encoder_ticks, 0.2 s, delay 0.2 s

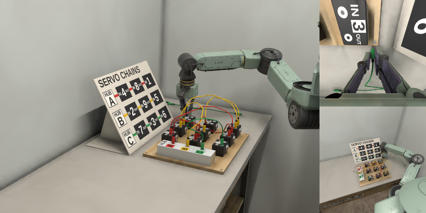R joints 60 110 -90 98 -77 92 -53, 730 -123 42, 0 -16 -99, 100 0 0, 10. Torso joints 599. Base. Camera 175 1447 604, 38 -87 -30, -91 -41 3
2736,3303,1021,3167,1171,3098,1449,10,599,0,0,2048

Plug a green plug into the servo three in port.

2751,3277,1051,3150,1212,3086,1429,8,599,0,0,2048
